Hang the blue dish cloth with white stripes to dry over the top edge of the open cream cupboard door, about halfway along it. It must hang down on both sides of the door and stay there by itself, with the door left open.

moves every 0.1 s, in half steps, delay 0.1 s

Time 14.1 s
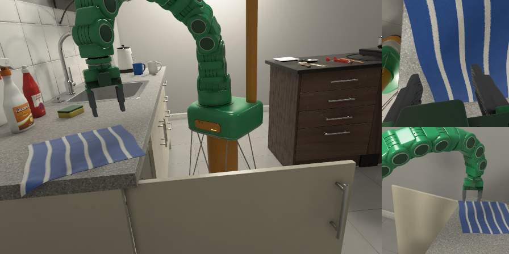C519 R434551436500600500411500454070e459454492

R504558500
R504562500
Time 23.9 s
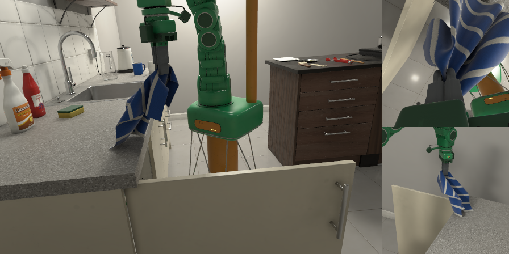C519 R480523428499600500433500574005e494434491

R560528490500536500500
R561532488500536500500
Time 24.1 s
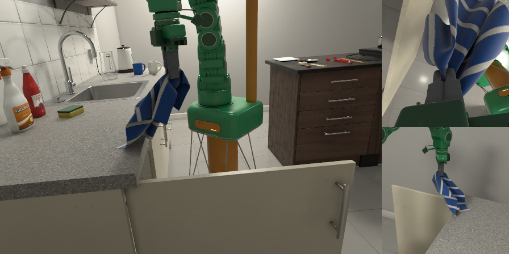C519 R487527428500600500444500583005e499434489

R560538490500536500500
R560544492498538498500
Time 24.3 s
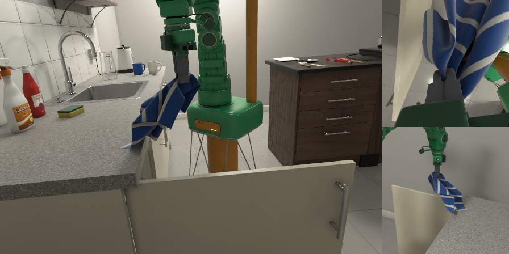C519 R494530426499600501455499589005e504435487

R562548491498538498500
R565556489500536500500
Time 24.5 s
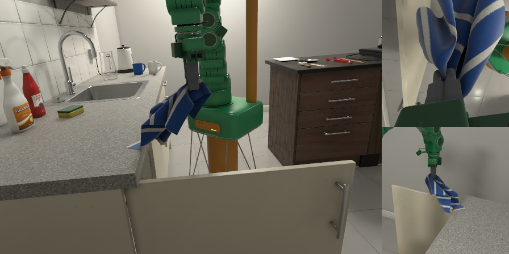C519 R500535425500600500469500595005e509437485

R569566489500534500500
R569574483498528500500
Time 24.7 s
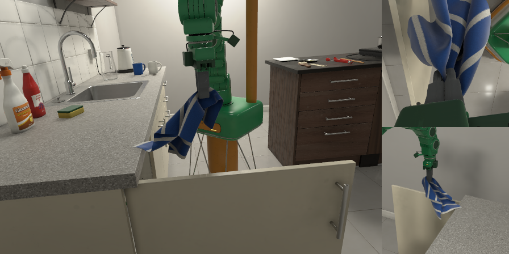C519 R507542424499600501482499598005e515440482

R567578475498520500500
R562574462500510498500
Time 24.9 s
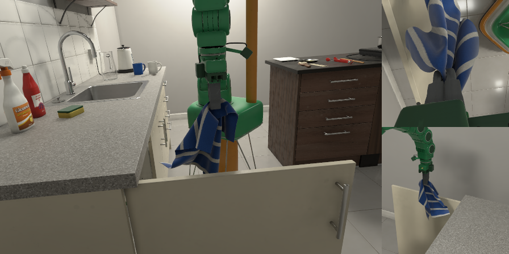C519 R515550422499600500491500600005e521444479

R556568448
R545558438
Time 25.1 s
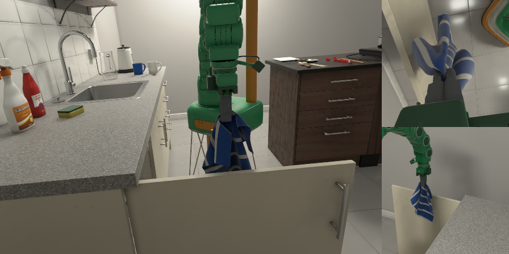C519 R521558417500600501494499600005e526450473

R533552431
R521536425
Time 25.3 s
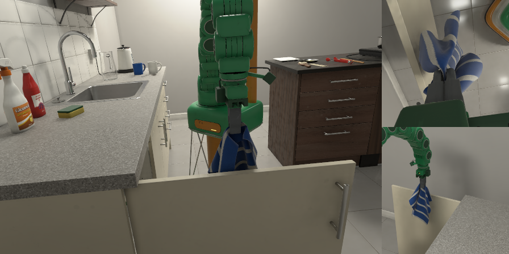C519 R526564410500600501494499600005e529456466

R513528422
R507520422
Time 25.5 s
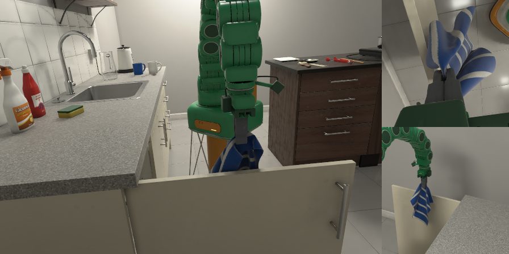C519 R528568402500600502494498600005e530461459

R503520426
R501524432
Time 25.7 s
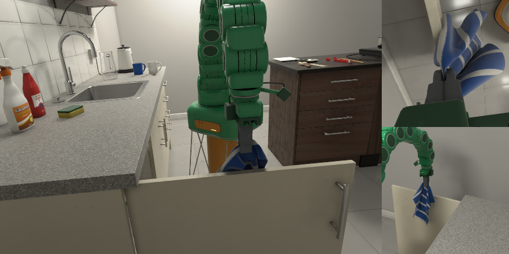C519 R529570394500600501494499600005e530466453

R500532440
R500538450
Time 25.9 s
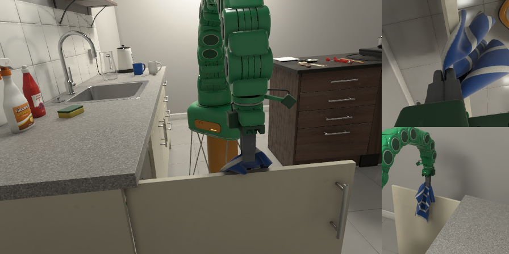C519 R529573387500600501494499600005e529471447

R500546462
R499552472
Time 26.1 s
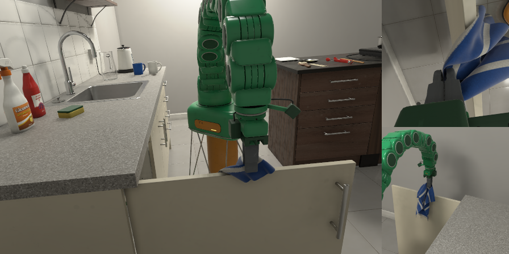C519 R529577382500600501494499600005e528476442

R499552482
R498552490
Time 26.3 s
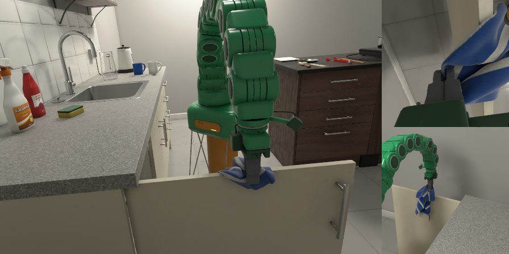C519 R530583380500600501494499600005e528482439

R498552496
R498552500
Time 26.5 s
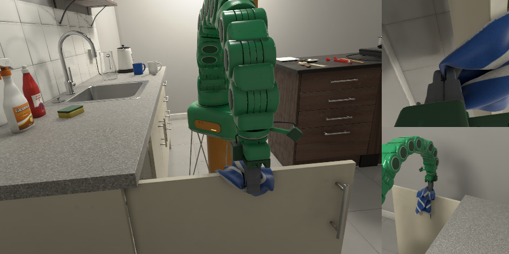C519 R530588379500600500494500600005e527486437

R498546502
R498536500
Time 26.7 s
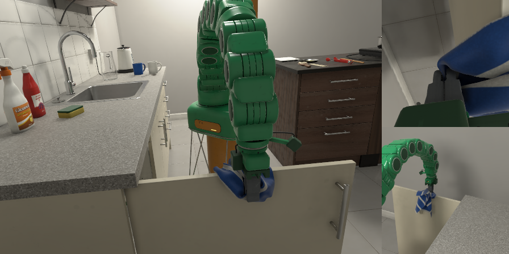C519 R529594379500600501494499600005e527489436

R500522498
R500510498
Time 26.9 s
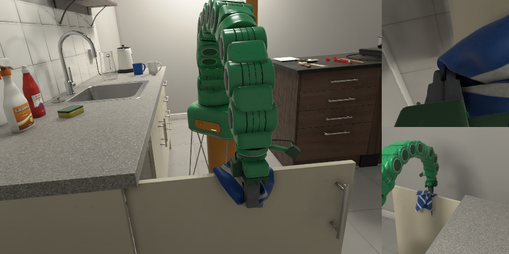C519 R529598379500600501494499600005e527493435

hold
hold
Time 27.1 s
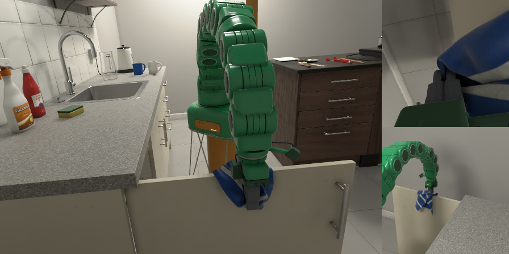C519 R529599379500600500494500600005e527493435

hold
hold
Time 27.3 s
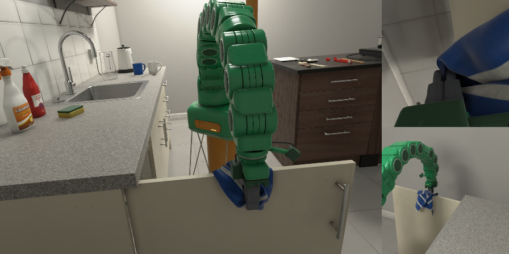C519 R529598379500600500494500600005e527493435

hold
hold
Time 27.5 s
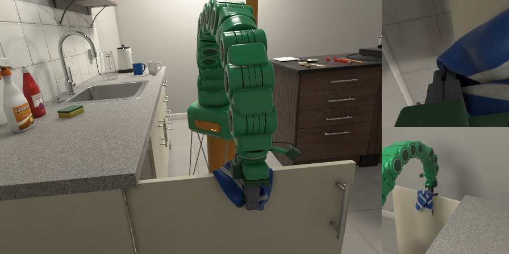C519 R529598379500600500494500600005e527493435

hold
hold
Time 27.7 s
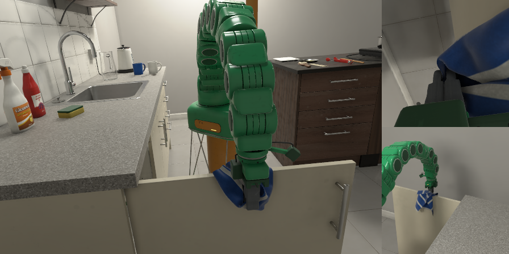C519 R529598379500600500494500600005e527493435

hold
hold
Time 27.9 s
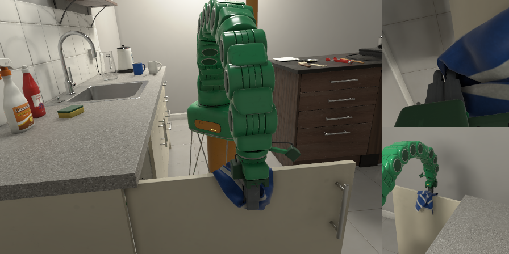C519 R529598379501600500494500600005e527493435

hold
hold
hold
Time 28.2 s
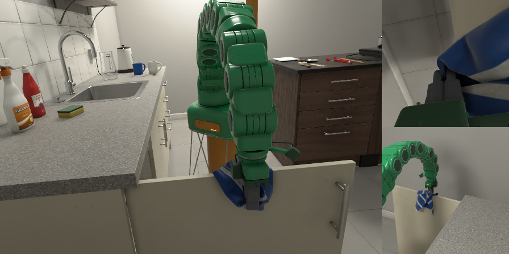C519 R529598379500600500494500600005e527493435

hold
R500500498500500502515
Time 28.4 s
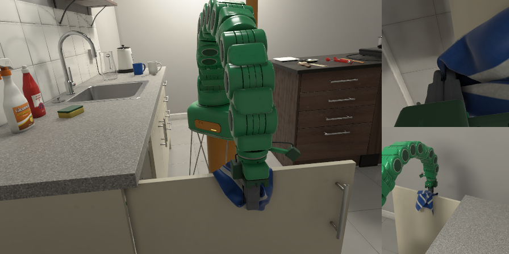C519 R529598379500600500494500600005e527493435

R500500498500500502530
R500500496
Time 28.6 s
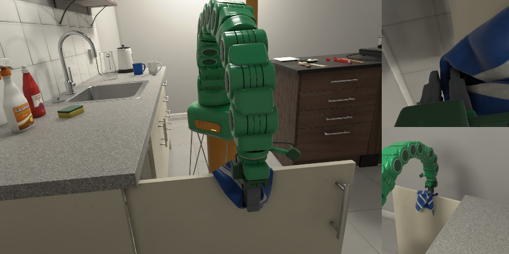C519 R529598378500600500494500600022e527493434

R500498494
R500500492
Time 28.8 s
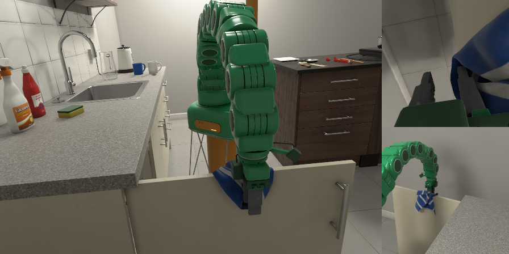C519 R529598378499600500494500600035e527493434

R500498492
R500488494
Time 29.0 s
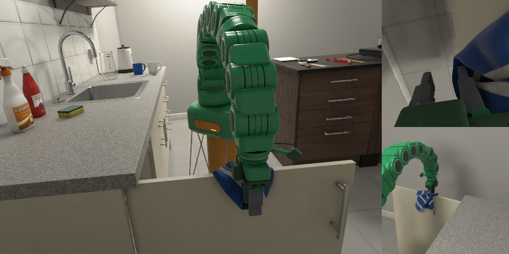C519 R529598377499600500494500600035e527494434

R500474496
R500454498
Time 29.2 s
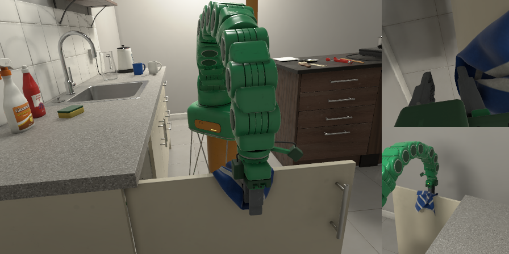C519 R529596376499600500494500600035e527494434

R502436496
R502418494
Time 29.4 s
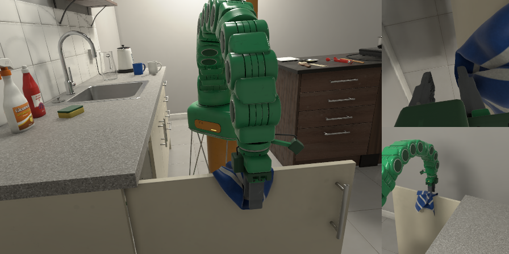C519 R529591376499600500494500600035e527491434

R502406494500500500504
R506400504
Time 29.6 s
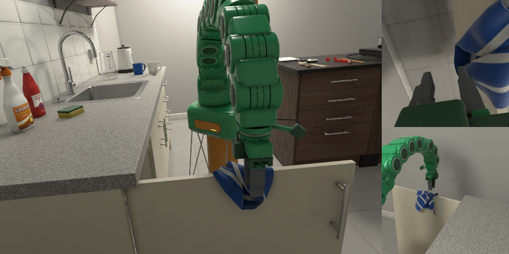C519 R530581375499600500494500600035e527486436

R511404514500500498524
R519410529
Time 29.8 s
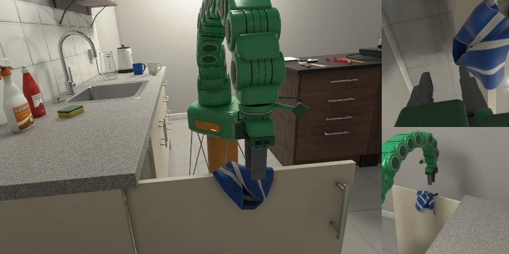C519 R531571376500600499494501600046e527480439

R524414543502500500530
R530426553
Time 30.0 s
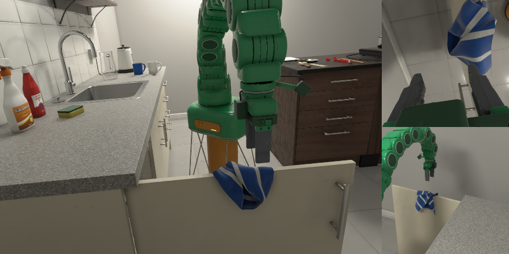C519 R533561380500600499494501600069e529472443

R532438557502500500517
R530448551
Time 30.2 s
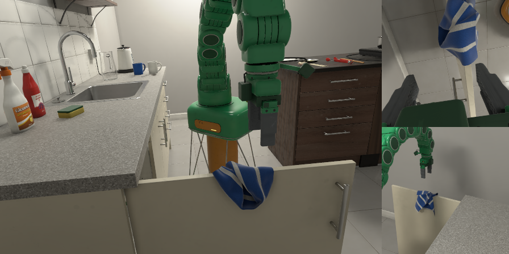C519 R536553386500600499494501600090e532465448

R524464543
R517476531
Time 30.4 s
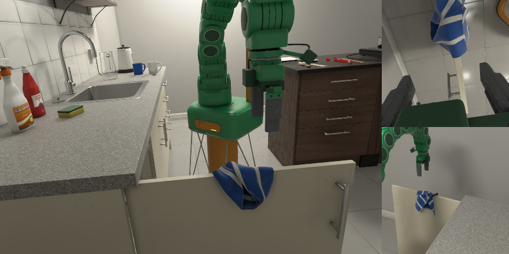C519 R539548391500600499494501600093e535459454

R509486518
R504494508
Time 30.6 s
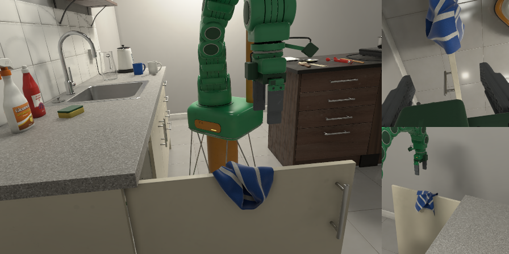C519 R541546394500600499494501600093e536456458

hold
R500500500
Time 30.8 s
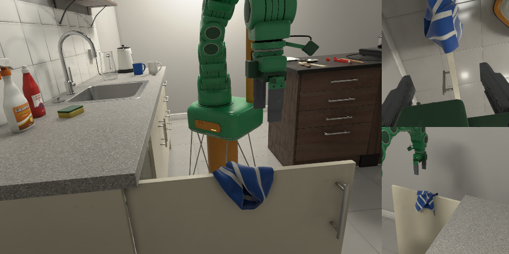C519 R541546394500600500494500600093e537455458

hold
hold
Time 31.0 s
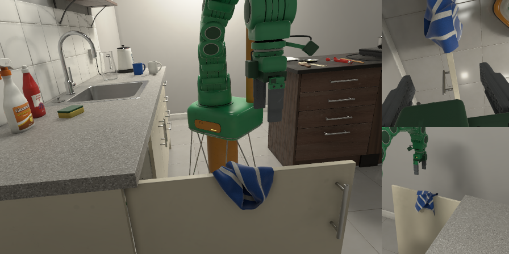C519 R541546394500600500494500600093e537455458

hold
hold
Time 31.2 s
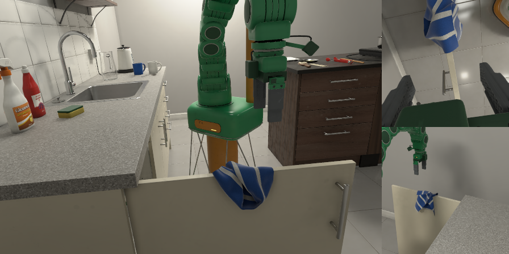C519 R541546394500600500494500600093e537455458

hold
hold
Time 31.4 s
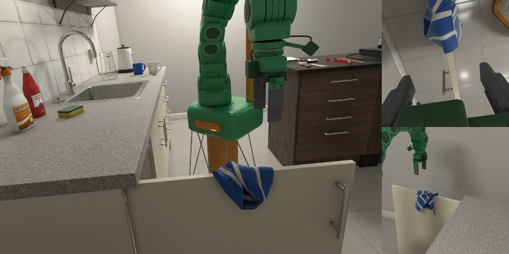C519 R541546394500600500494500600093e537455458

done
